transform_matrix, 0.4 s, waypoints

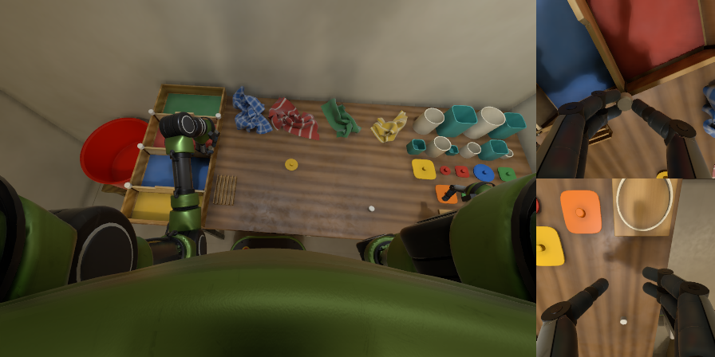R 259 -610 126, 0 0 -100, -100 -2 0, 45, tips 0 -32 146, 12 30 147, -12 30 147. L 508 224 90, 0 3 -100, 83 -56 -2, 12, tips 0 16 145, 12 -15 146, -12 -12 146. Base. Head 0 69. Camera 88 -1 836, 36 0 -93, 0 -100 0
right matrix: 0.017 -1.000 0.002 0.259 -1.000 -0.017 0.003 -0.610 -0.003 -0.002 -1.000 0.126; gripper: 0.045; thumb: 0.000 -0.032 0.146; index: 0.012 0.030 0.147; middle: -0.012 0.030 0.147
left matrix: 0.562 0.827 0.003 0.508 0.826 -0.562 0.031 0.224 0.027 -0.015 -1.000 0.090; gripper: 0.012; thumb: 0.000 0.016 0.145; index: 0.012 -0.015 0.146; middle: -0.012 -0.012 0.146
base: 0.000 0.000 0.000
head: 0.000 1.200

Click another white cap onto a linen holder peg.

left matrix: 0.562 0.827 0.003 0.508 0.827 -0.562 0.031 0.224 0.027 -0.015 -1.000 0.082; gripper: 0.000; thumb: 0.000 0.009 0.142; index: 0.012 -0.008 0.144; middle: -0.012 -0.007 0.145
head: 0.000 1.199
